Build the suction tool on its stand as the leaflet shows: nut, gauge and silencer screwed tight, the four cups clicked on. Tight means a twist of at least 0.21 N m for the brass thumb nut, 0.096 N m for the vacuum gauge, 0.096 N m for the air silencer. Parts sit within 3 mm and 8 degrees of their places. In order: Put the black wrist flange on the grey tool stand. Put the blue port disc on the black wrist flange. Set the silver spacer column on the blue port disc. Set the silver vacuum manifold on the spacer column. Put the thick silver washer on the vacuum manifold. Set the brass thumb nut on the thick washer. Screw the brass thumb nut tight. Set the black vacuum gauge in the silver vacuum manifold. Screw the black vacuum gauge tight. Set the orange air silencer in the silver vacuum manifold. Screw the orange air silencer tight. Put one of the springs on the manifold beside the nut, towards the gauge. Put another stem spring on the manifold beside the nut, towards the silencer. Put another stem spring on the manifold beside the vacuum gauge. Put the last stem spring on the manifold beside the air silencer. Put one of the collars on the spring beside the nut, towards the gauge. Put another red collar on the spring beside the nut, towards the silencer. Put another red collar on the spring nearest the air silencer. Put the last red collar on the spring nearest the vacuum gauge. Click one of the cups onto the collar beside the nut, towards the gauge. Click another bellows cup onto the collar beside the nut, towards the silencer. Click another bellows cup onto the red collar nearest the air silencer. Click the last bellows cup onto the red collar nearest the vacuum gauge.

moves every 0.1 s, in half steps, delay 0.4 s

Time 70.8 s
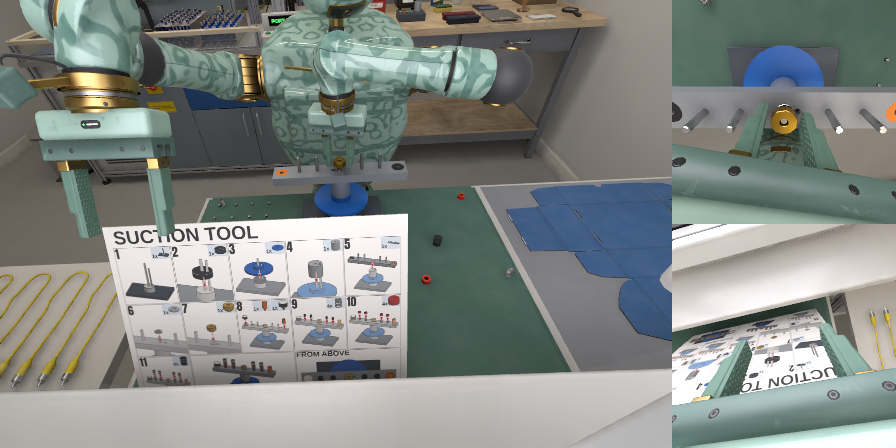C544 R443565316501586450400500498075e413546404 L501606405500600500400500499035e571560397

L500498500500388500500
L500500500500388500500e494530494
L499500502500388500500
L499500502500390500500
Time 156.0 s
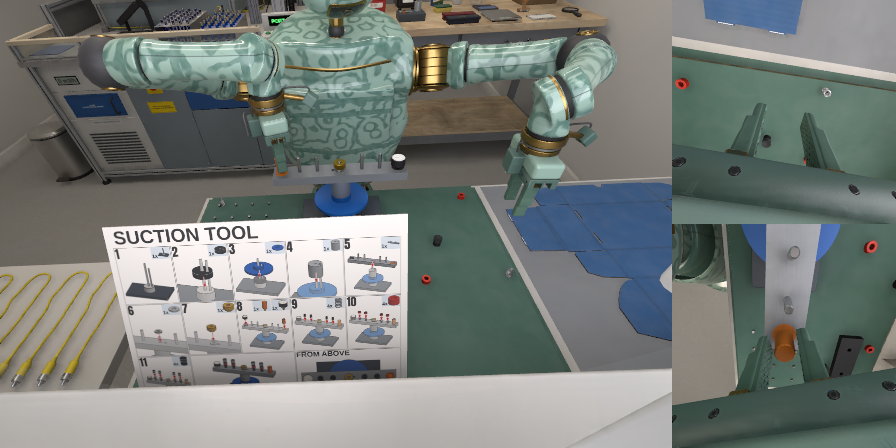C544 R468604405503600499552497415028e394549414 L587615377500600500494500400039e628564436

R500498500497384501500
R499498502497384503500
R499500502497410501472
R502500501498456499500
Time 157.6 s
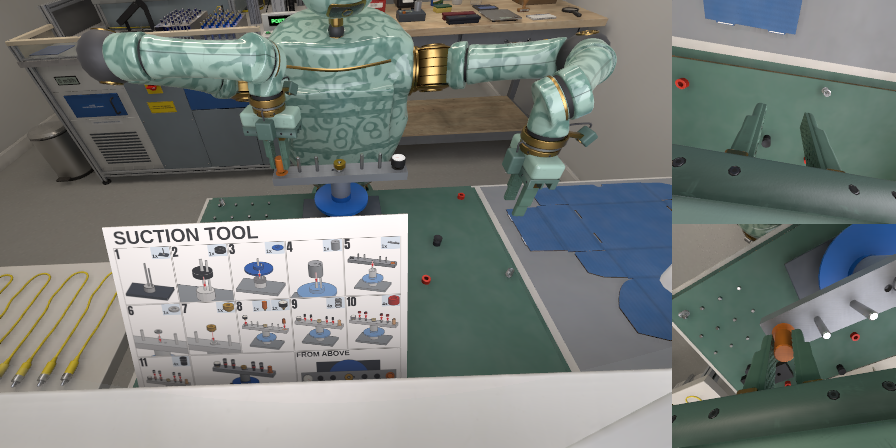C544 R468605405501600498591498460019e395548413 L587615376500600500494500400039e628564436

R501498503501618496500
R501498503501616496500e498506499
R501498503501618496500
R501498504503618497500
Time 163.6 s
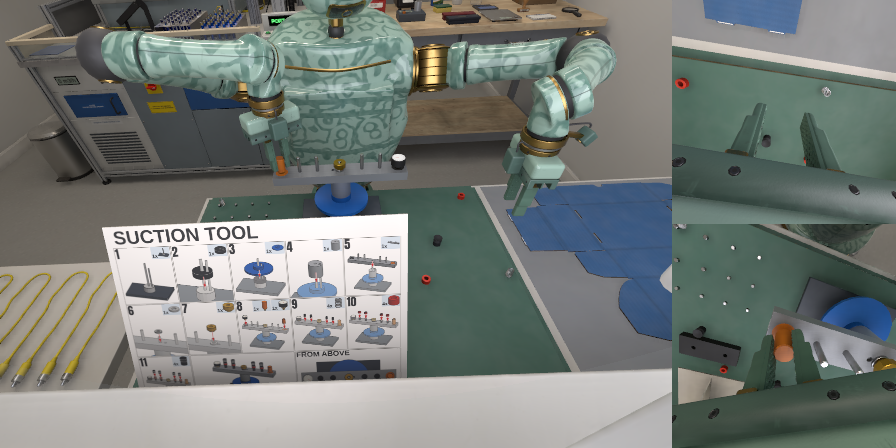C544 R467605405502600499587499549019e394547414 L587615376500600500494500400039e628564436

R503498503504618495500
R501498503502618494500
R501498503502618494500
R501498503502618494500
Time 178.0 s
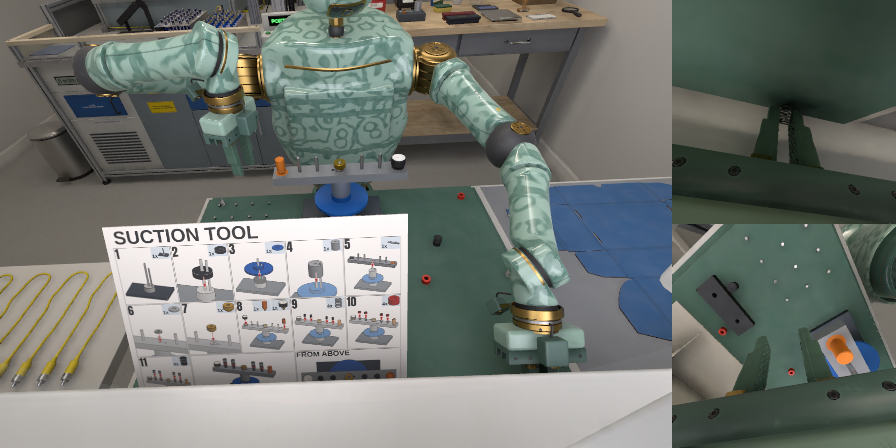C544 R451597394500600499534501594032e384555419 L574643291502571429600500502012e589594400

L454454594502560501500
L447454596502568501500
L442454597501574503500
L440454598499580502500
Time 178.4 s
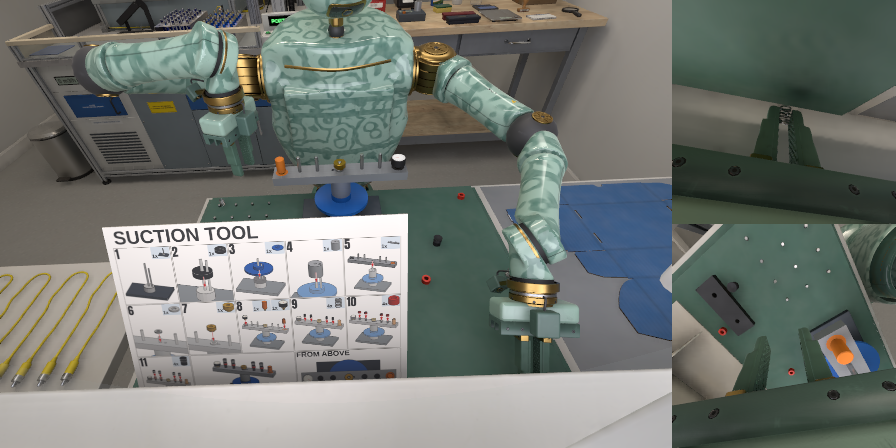C544 R451597394500600499534501594032e384555419 L571636304490570430599499485012e607590410

L438454598500586500500
L437454600502590501500
L439454602501592503500
L439454602499594502500
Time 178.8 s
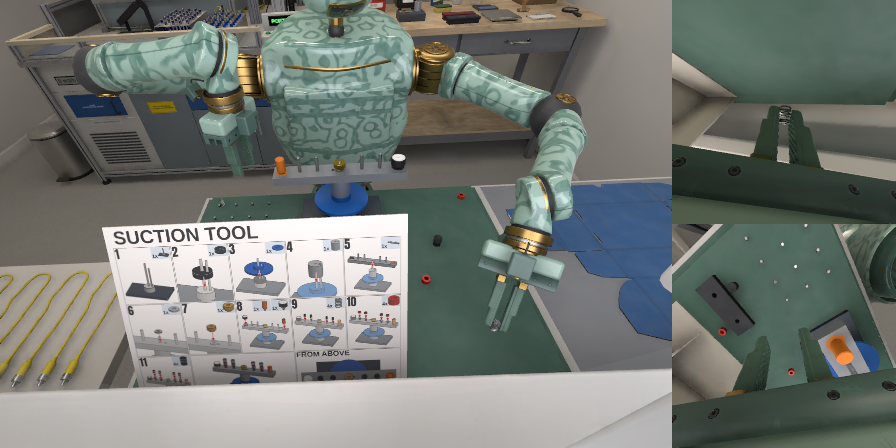C544 R451597394500600499534501594032e384555419 L559627324458571444580499439012e618587419

L440454603500594500500
L442454603502592501500
L445454602502592501500e454460458
L445456600500590500500
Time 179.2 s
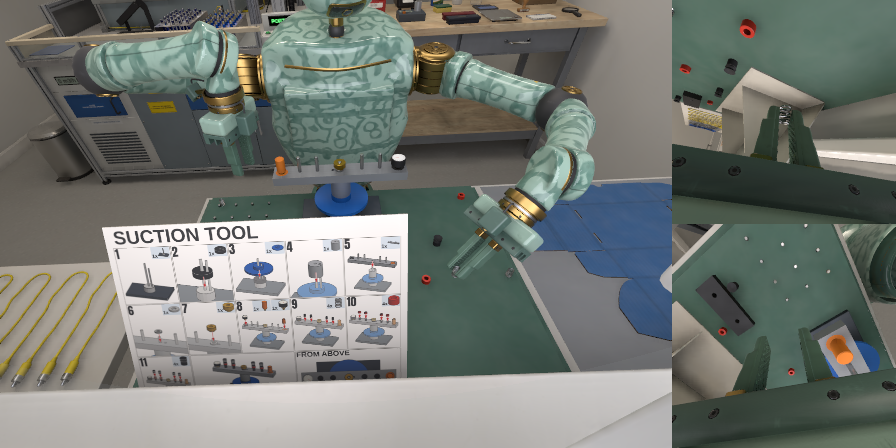C544 R451597394500600499534501594032e384555419 L547618345432571481527499404012e617584418

L446456598500586500500
L449458597502582501500
L449458595502578501500
L448460593501572498500
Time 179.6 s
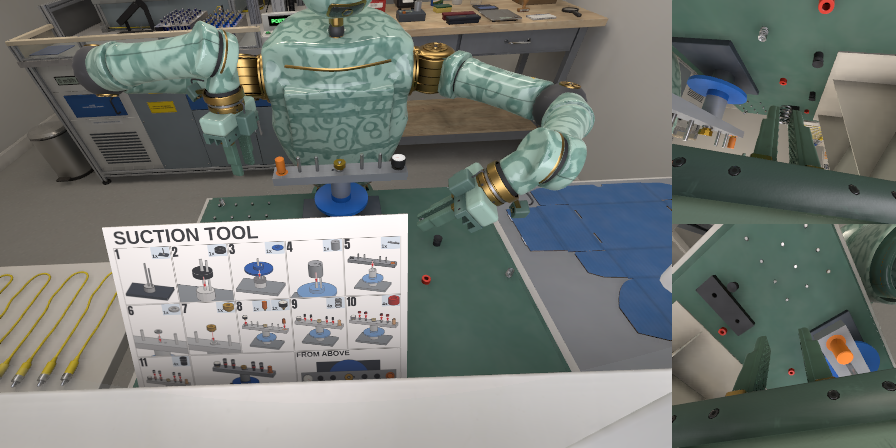C544 R451597394500600499534501594032e385555419 L535608367435571527461499408012e608577410

L447462590501564498500
L448466586502554501500
L450474579502544501500
L461486559500526500500
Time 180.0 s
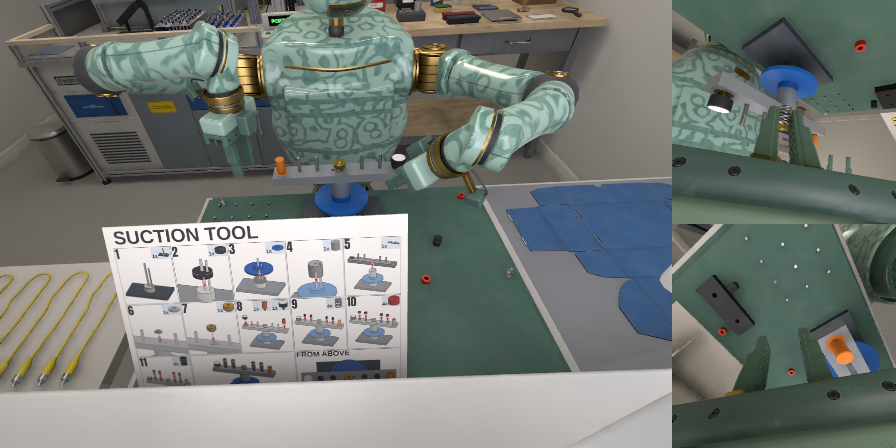C544 R451597394500600499534501594032e385555419 L524600387461571559417500445012e595569403

L473498538
L488502517501500503500
hold
hold
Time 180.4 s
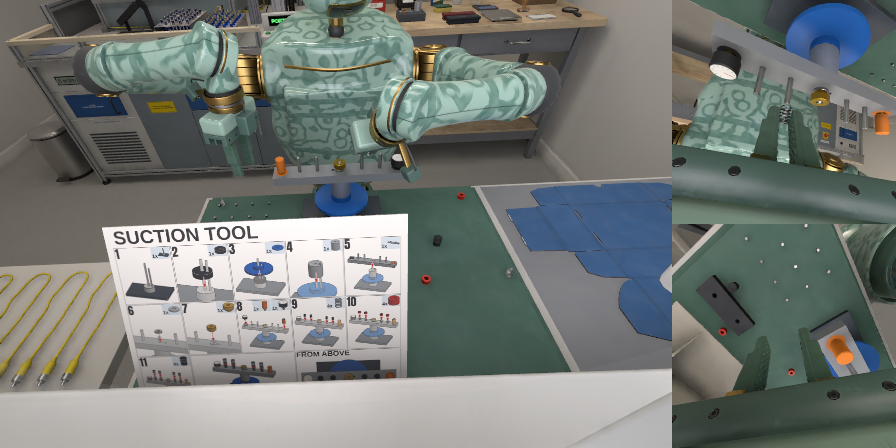C544 R451597394500600499534501594032e385555419 L513594404486571569402501479012e583564399

hold
L508508500
L515516498
L513518500
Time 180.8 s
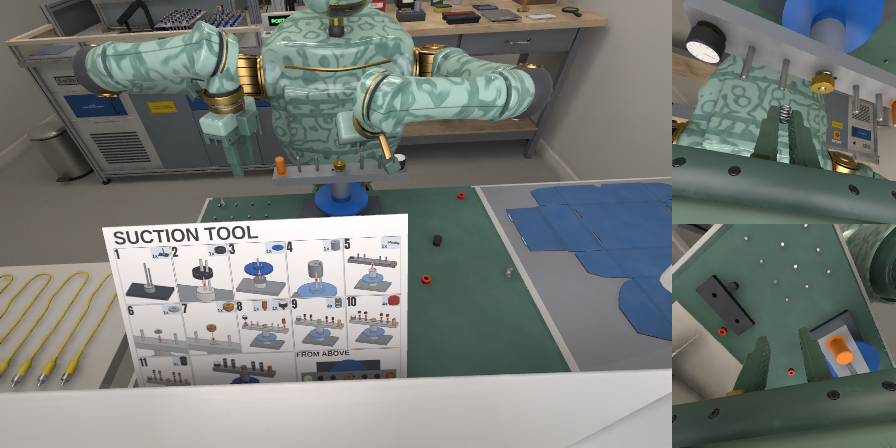C544 R451597394500600499534501594032e384555419 L511594407486571569402500480012e583566398

L504514499
L500512500
L499512502
hold
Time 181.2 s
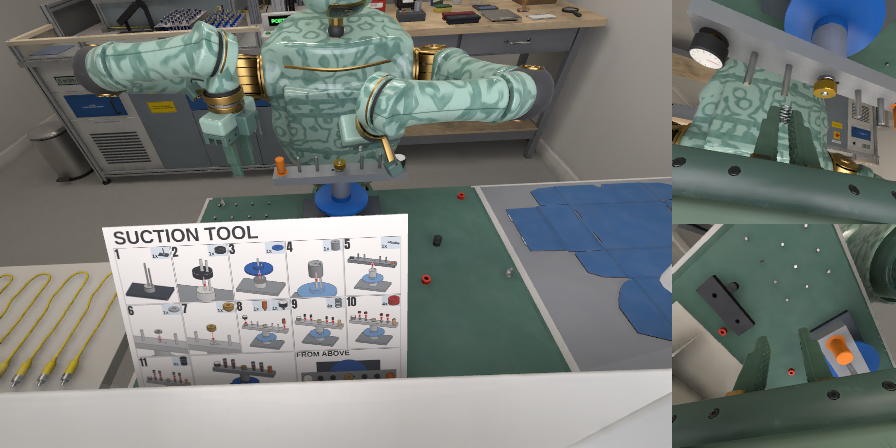C544 R451597394500600499534501594032e384555419 L513596407486570569402500480012e585567399

hold
hold
L500508500
L500520500
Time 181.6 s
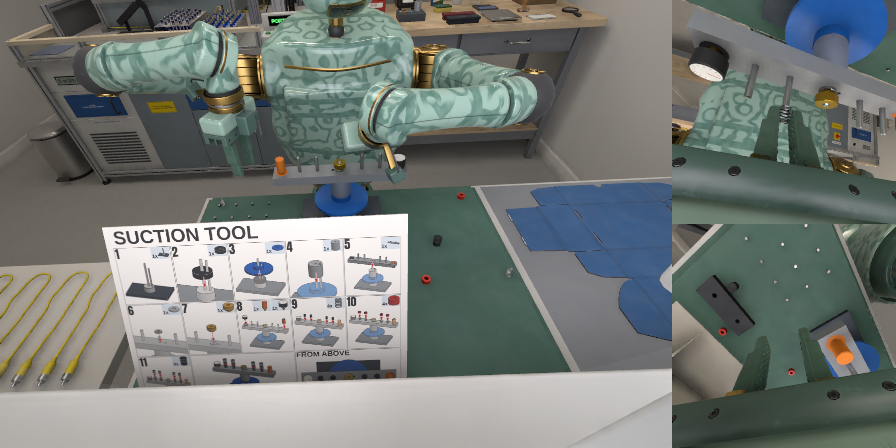C544 R451597394500600499534501594032e384555419 L513599407486571569402500480012e585569398

L500530500
L500534500
L501528503
L501516503
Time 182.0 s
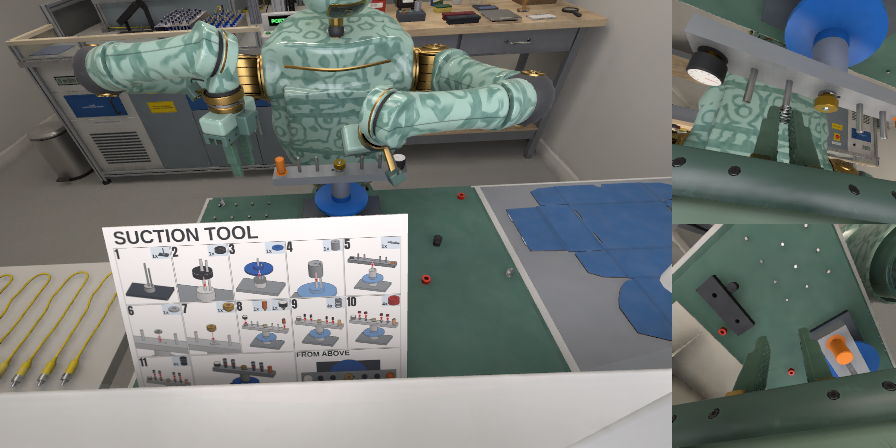C544 R451597394500600499534501594032e384555419 L513601407486571570402500480012e585570398

L500508500
hold
hold
L499498502500500500513
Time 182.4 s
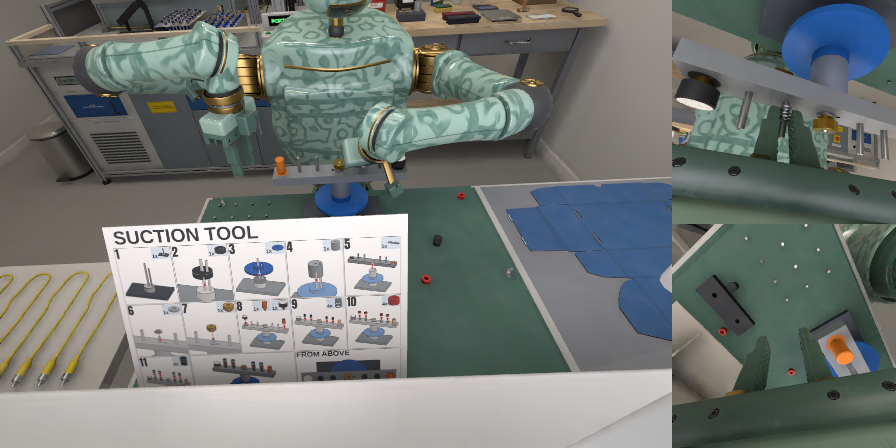C544 R451597394500600499534501594032e384555419 L513607407486571569402500480012e586573398

hold
hold
hold
hold
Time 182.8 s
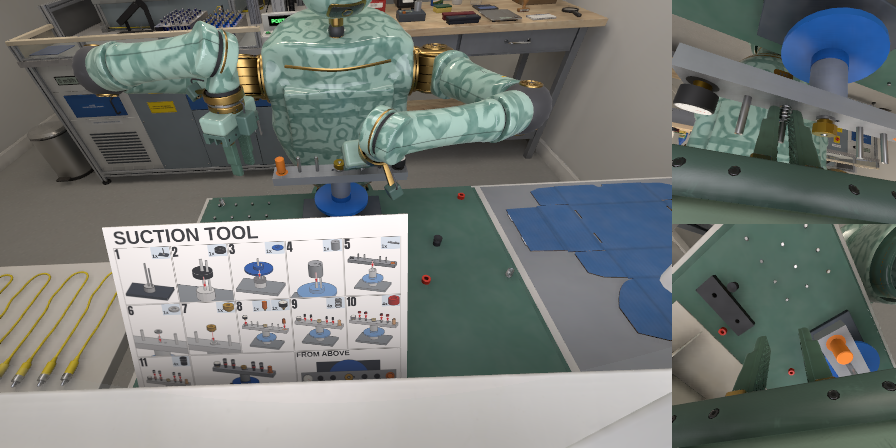C544 R451597394500600499534501594032e384555419 L513607406486570570402500480020e585573398

hold
R489490501 L499486502
R470480501 L502470501
R439484502 L506450495498500499500
R418496500 L511444487494498498500
R430508501 L525478460482492497500
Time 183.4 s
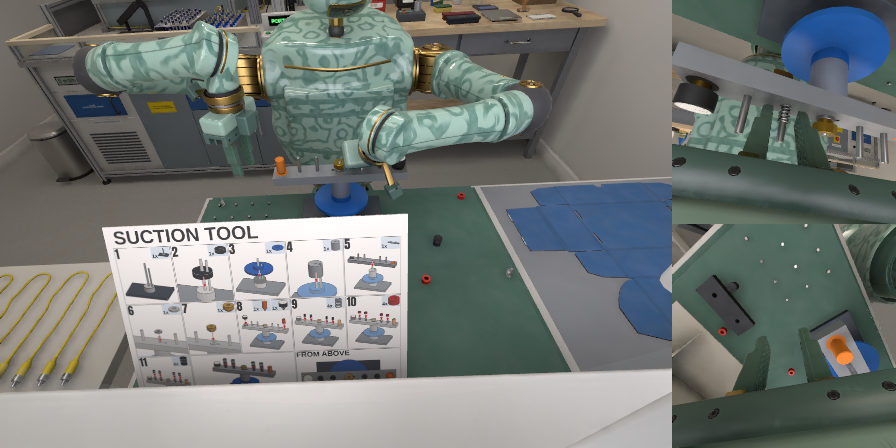C544 R451596393500600499534501594032e384555420 L513606407486570570402500480025e585573398

R458516501 L542522433469486492508
R483514501 L548546427461482490500
L542554433458480487507
L535560442457480484500
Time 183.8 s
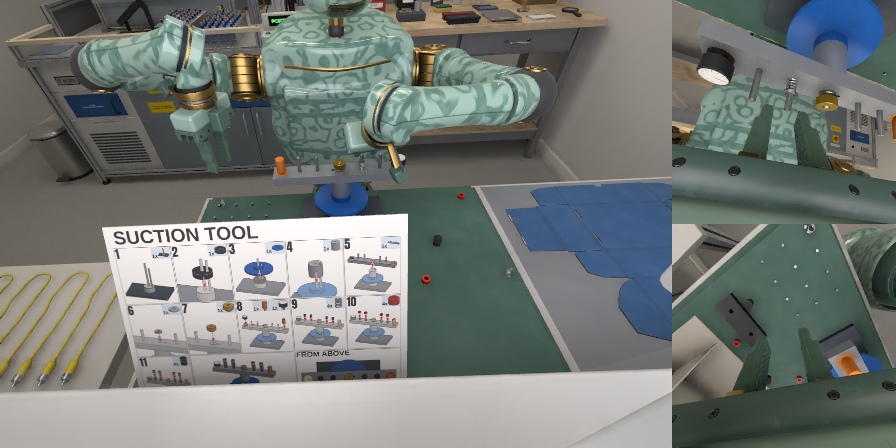C544 R436595393501600499534501594032e376558430 L515598402485575564403500478025e587566400

L534564446457480482500
L533568449457482482500
L529572455460482481500
L524578464464482482500
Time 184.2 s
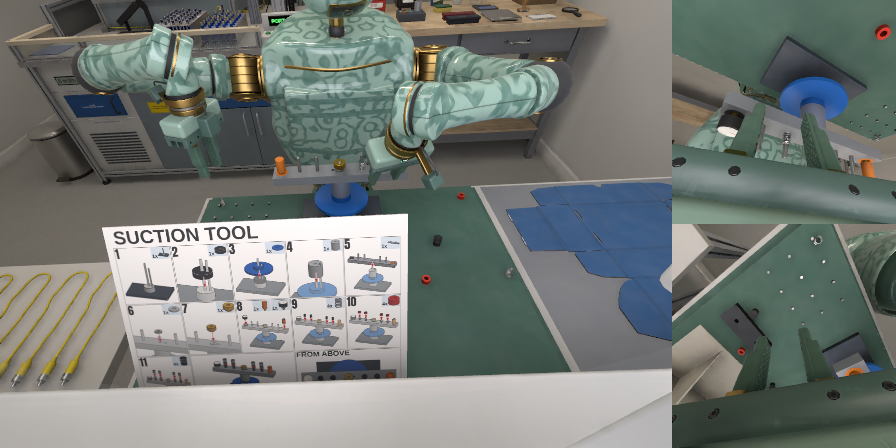C544 R434597393500600499534501594032e374559432 L525609388486592538407500464040e594565403

L517576472469486484500
L511560485482492490500
L504538495491496495500
L500518500
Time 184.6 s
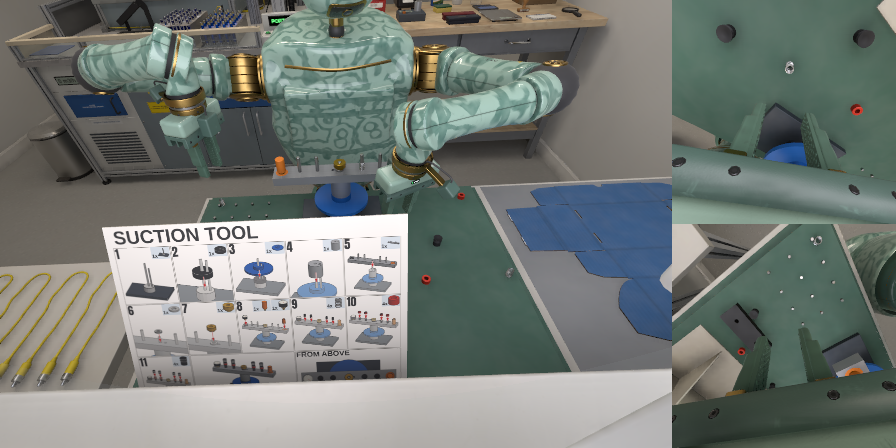C544 R434597393500600499534501594032e374559432 L531625378496600509412500452040e598569404

L499504502
hold
hold
L501510498500500500491
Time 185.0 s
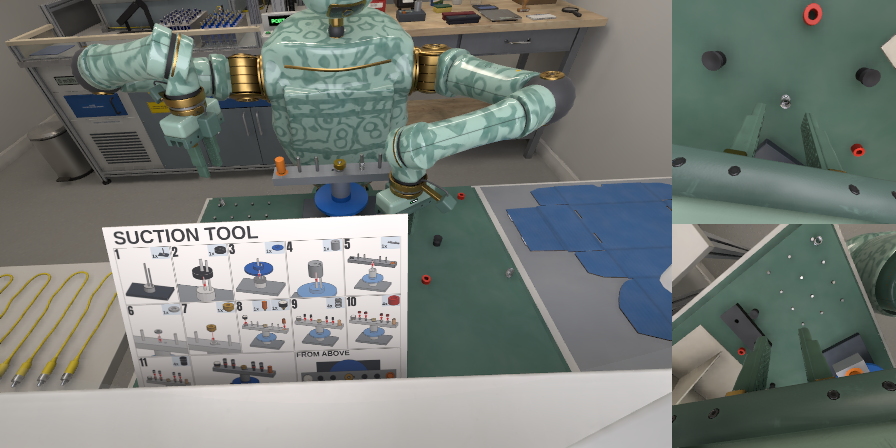C544 R434597393500600499534501594032e374559432 L533635376500600500415500448040e598572404

L501524496499500502488
L501536498
L501540498500498500500
L500534500
L499520502
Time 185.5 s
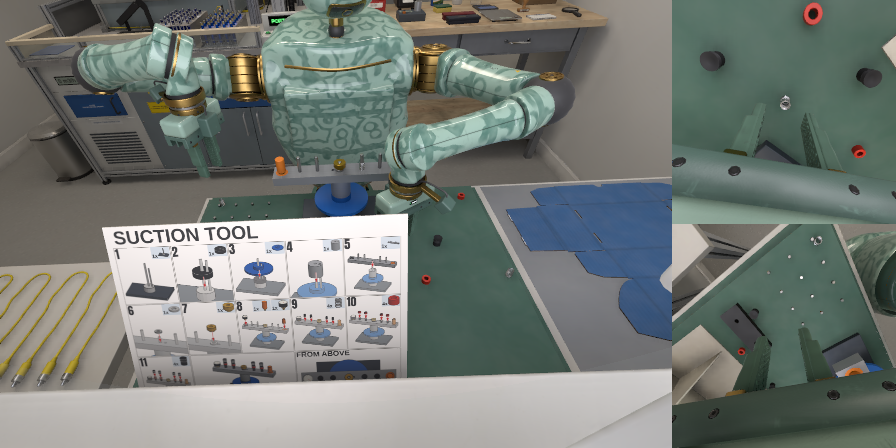C544 R434597393500600499534501594032e374559432 L533636375500600500414500448040e598574403

L499508502
hold
hold
L499500502500500500472
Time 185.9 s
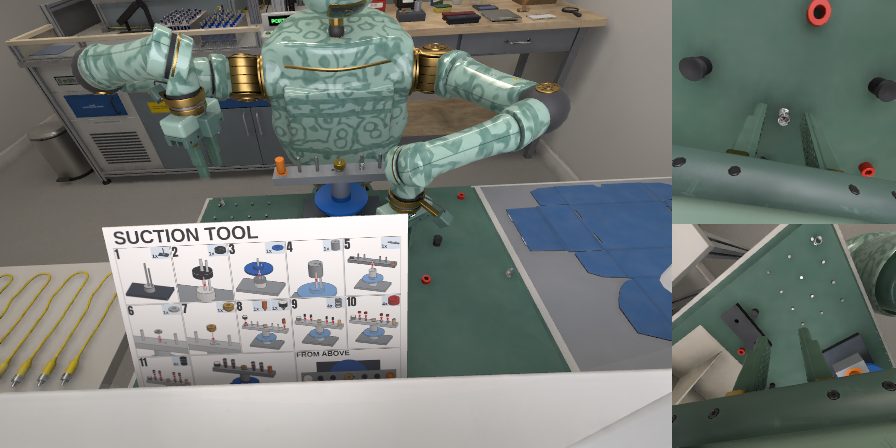C544 R434597393500600499534501594032e374559432 L533644375500600500415500447028e598578403

hold
hold
L500498500
hold
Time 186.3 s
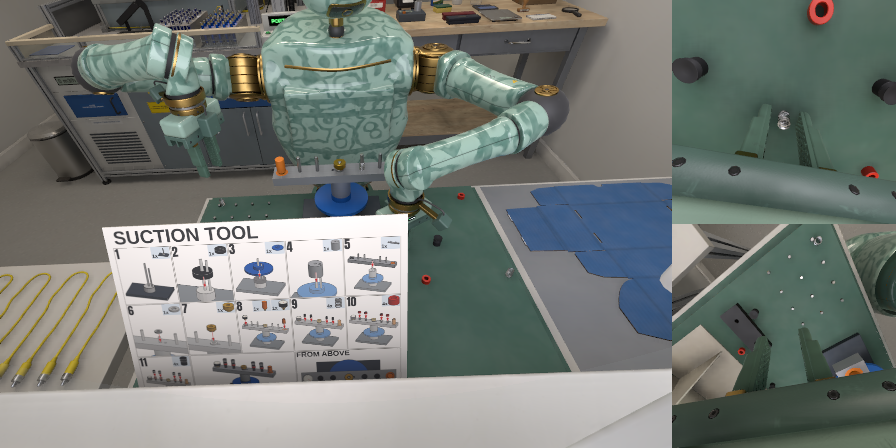C544 R434597393500600499534501594032e374559432 L533645375500600500415500448014e597578403

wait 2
L499482502
L499462504
L491434510
L478412518
L464404527
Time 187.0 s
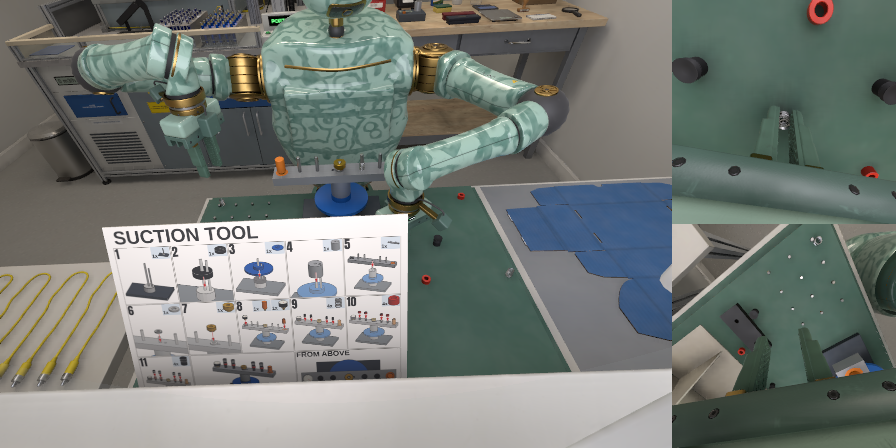C544 R434597393500600499534501594032e374559432 L533644375500600500415500448012e597577403

L454408534
L443414541
L438420545
L432426550
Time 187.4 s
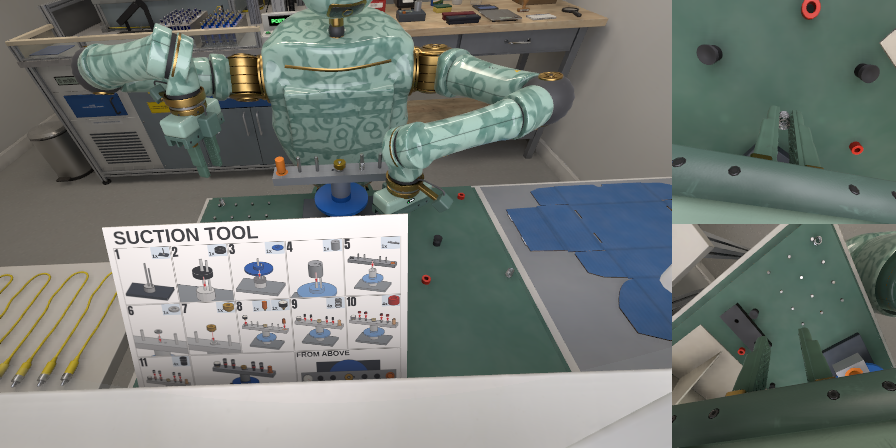C544 R434597393500600499534501594032e374559432 L529629377500600499415499447012e595567403

L429432553
L424440554
L422446555
L419454556
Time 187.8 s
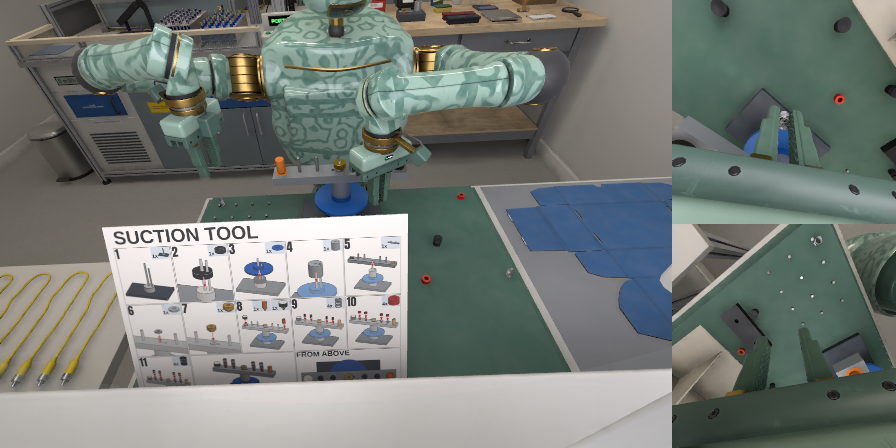C544 R434597393500600499534501594032e374559432 L517611386500600499415500447012e585557401

L422466555501502503500
L443486543
L464502527
hold
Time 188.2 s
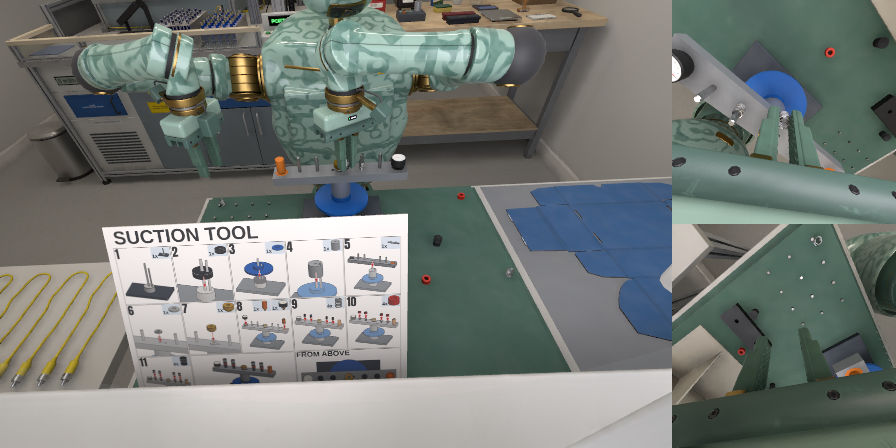C544 R434597393500600499534501594032e374559432 L500598397500600499415500447012e569549400

L497502503500500500500
hold
hold
L496506499
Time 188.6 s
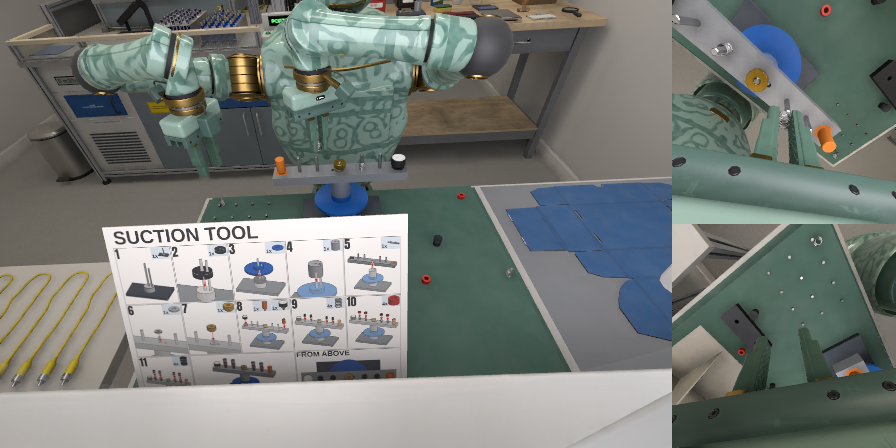C544 R434597393500600499534501594032e374559432 L489596405500600500415500448012e560548400

L492514498
L494516498
L498514499
L501512503
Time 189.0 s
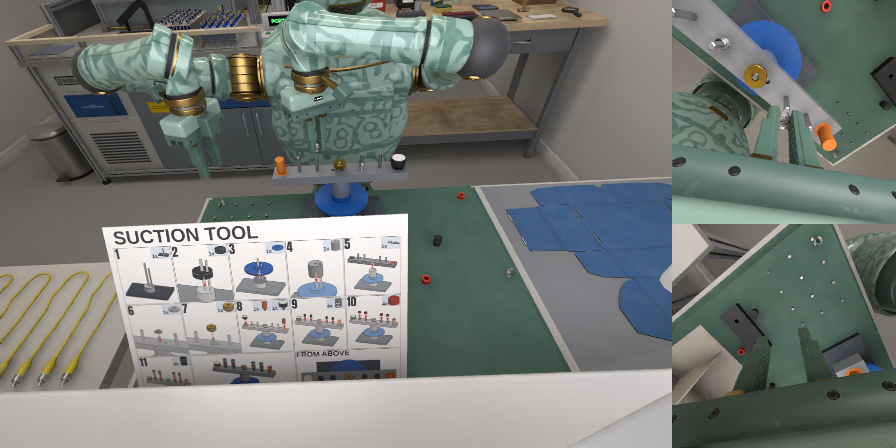C544 R434597393500600499534501594032e374559432 L489596405500600500415500448012e560548400

L501510503
hold
hold
hold
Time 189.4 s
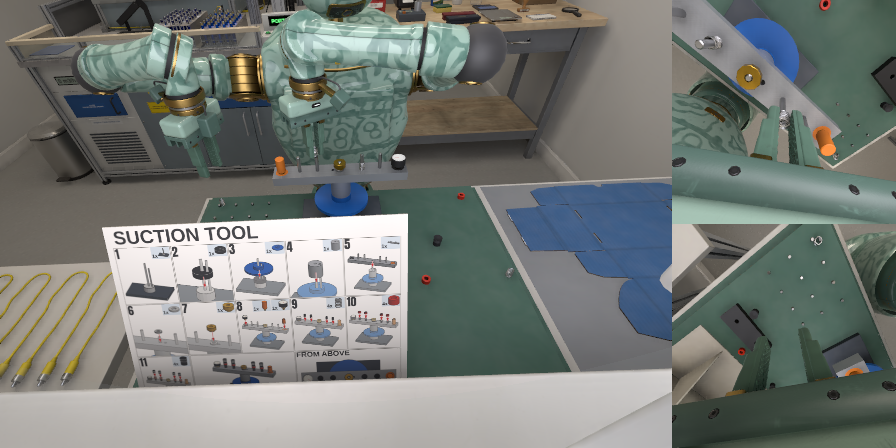C544 R434597393500600499534501594032e374559432 L488599404500600500415500448012e559550399

L499508502
L499520502
L500530500
L500534500
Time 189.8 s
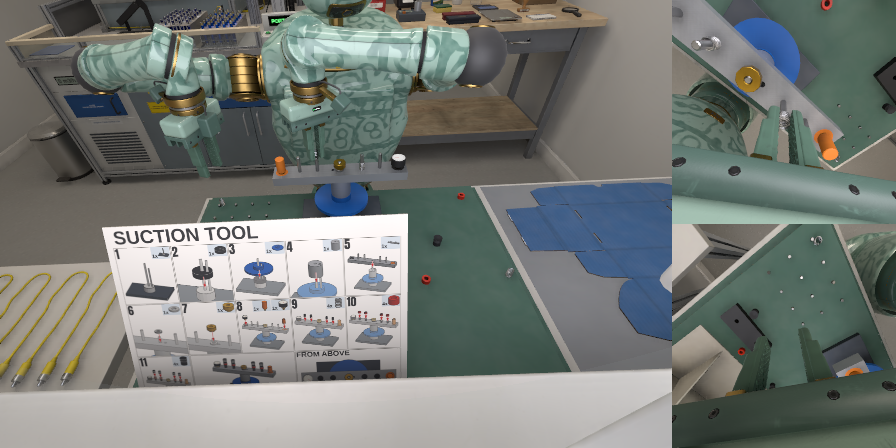C544 R434597393500600499534501594032e374559432 L488600404500600500415500448012e559551399

L499528502
L499516502
L500506500
hold
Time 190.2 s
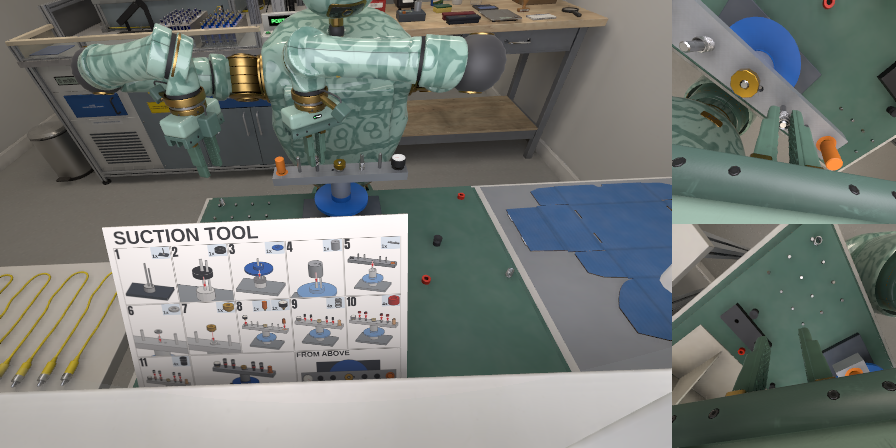C544 R434597393500600499534501594032e374559432 L488606404500600500415500448012e559554398

hold
L499500502500500500513
hold
hold
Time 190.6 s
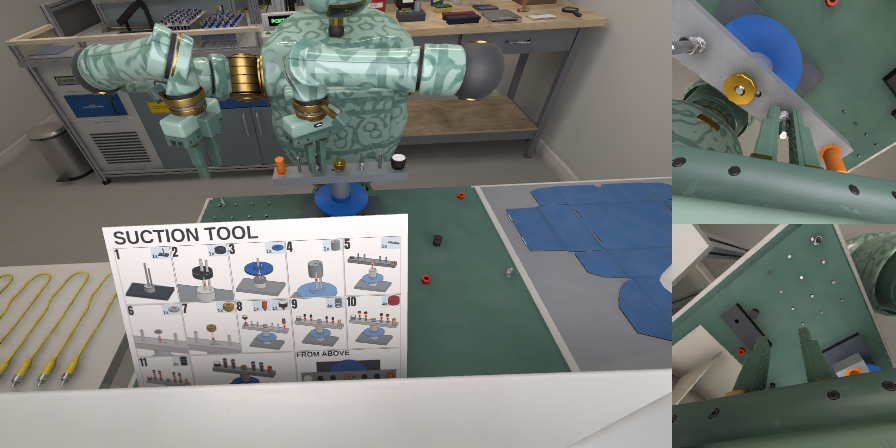C544 R434597393500600499534501594032e374559432 L488609404500600500415500448012e559555397

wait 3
L500484500
L503466499
L514450496
L531446489500498500500
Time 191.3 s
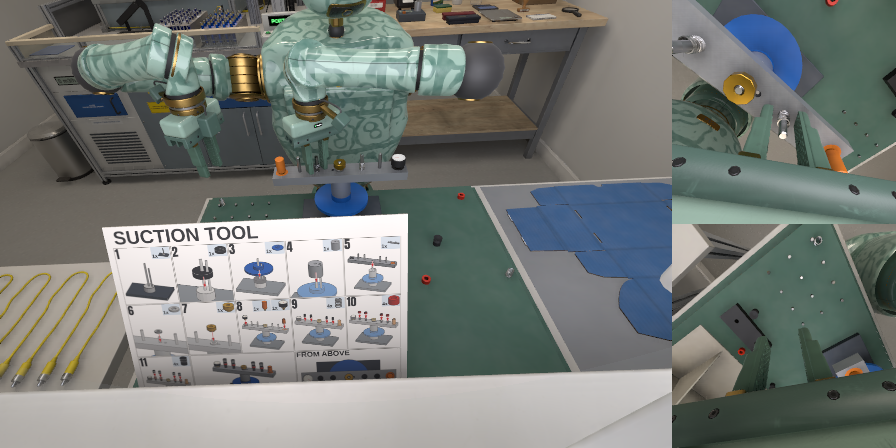C544 R434597393500600499534501594032e374559432 L488609404500600500415500448025e559556397

L559464472500492500500
L583488461500488500500
L596504455500486500500e589510509
L596510455498484499503e589516516
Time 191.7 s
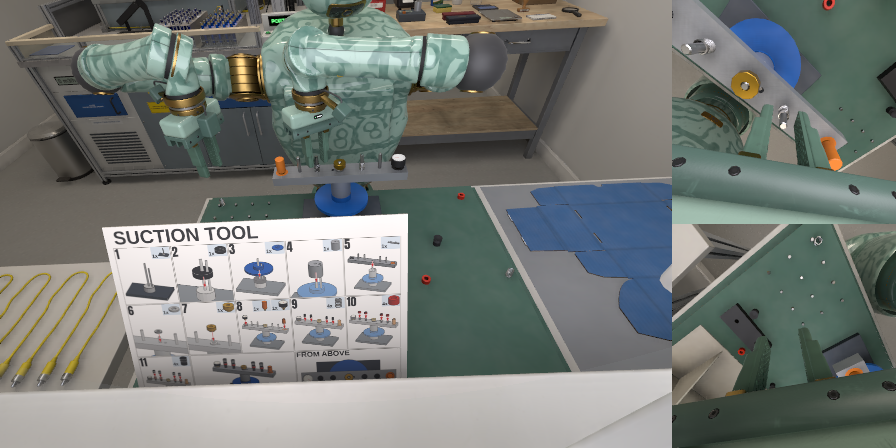C544 R434597393500600499534501594032e374559432 L490601404500600500415500448025e562550400

Re501492503 L596514455499482497500e584516518
L596514455501480498504
L595518457501480498500
L593520456500478500505
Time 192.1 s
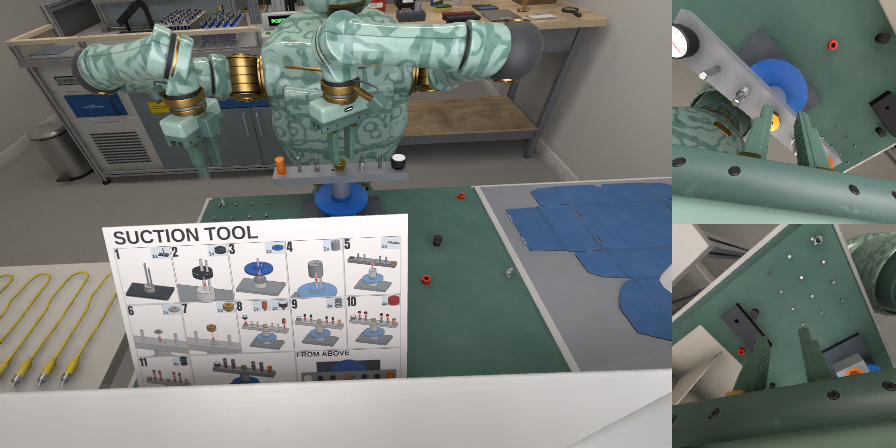C544 R434597393500600499534501594032e374559432 L508599395499600500420499440026e581551402

L594522454500478500500
L594524454499478497504
L593526456499476497500
L592528455500476500500
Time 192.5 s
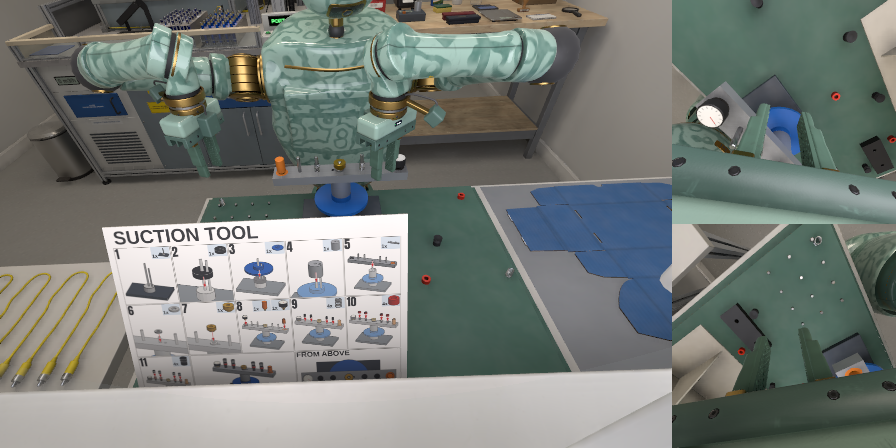C544 R434597393500600499534501594032e374558432 L528603386500600500429500429037e598555408

L592530455500478500500
L591532457499478497500
L588536459499480497500
L588540459498482499500
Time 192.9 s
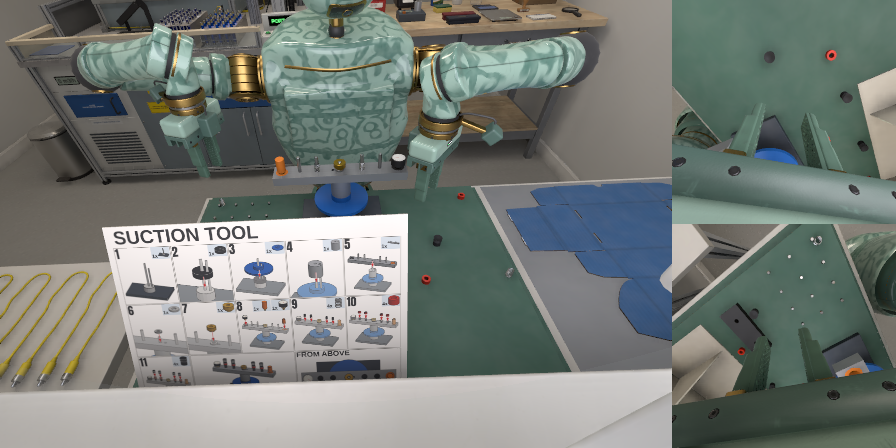C544 R434597393500600499534501594032e374558432 L548608376499600500443500418041e610559415

L587546458498482499500
L582552461501484498500
L572560466501486498500
L558566470498488499500
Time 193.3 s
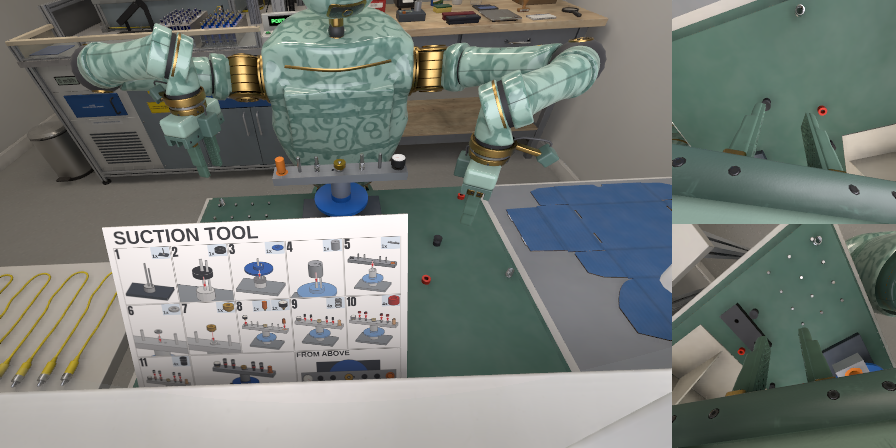C544 R434597393500600499534501594032e374558432 L567616367499600500456500410041e617564420

L535556482
L517538493498498499500
L505518497
L500506500
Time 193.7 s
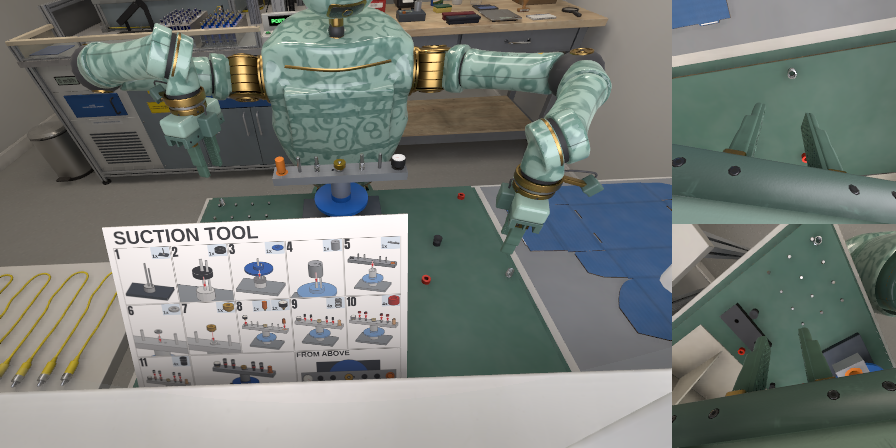C544 R434597393500600499534501594032e374558432 L584628359500600501467500406041e619571421

hold
hold
L498510499500500500489
L498522499500500500488
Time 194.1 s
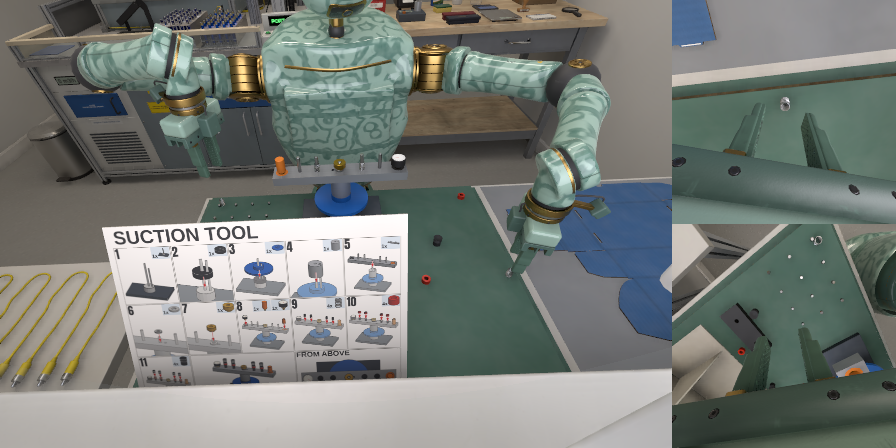C544 R434597393500600499534501594032e374558432 L588635357500600500468500405041e620573421

L498534499
L498538499
L499532502
L499518502
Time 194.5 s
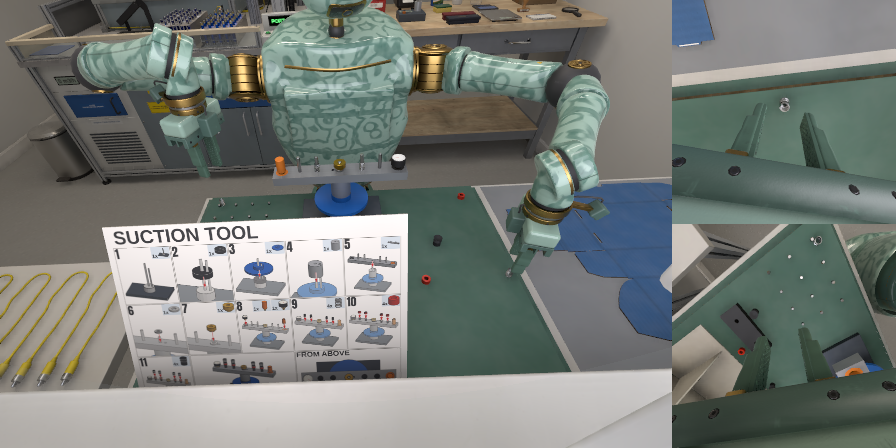C544 R434597393500600499534501594032e374558432 L587637357500600500468500405029e619575421

L499508502
hold
hold
L500498500500500500471
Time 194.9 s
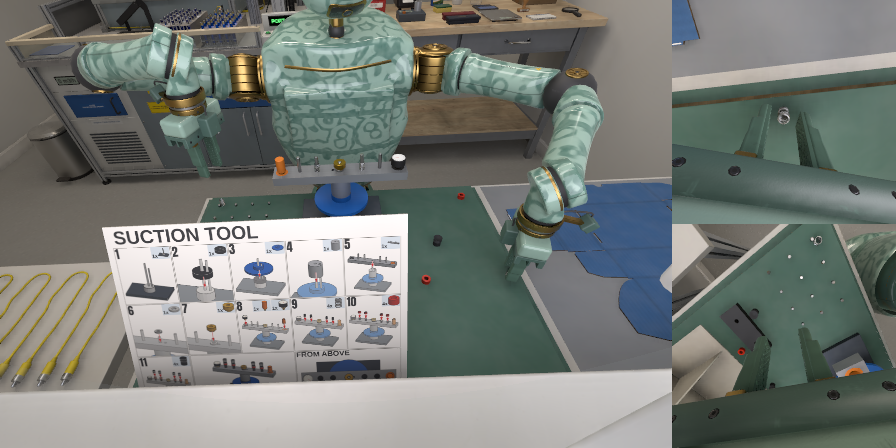C544 R434597393500600499534501594032e374558432 L587644357500600500468500405029e619578420

hold
hold
hold
hold
